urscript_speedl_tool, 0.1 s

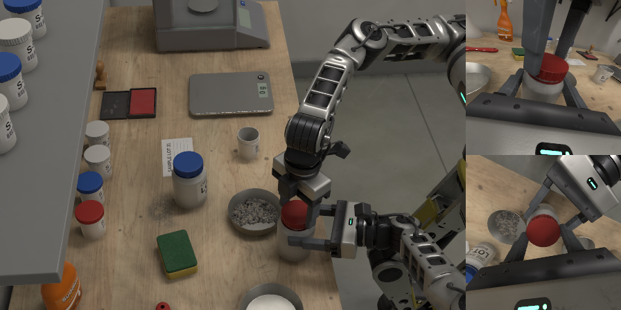R 122 937 785, 0 100 0, 63 0 -78, 63. L 125 981 785, -96 15 24, 24 0 97, 74. Camera 1959, 0 71 71, 100 1 0

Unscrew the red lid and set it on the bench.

speedl(in_tool([-0.004, 0.001, -0.002, 0.00, -0.01, -1.97]), a=5) # right
rq_move(135) # right
speedl(in_tool([0.000, 0.000, 0.000, 0.00, 0.00, 0.00]), a=5) # left
rq_move(112) # left
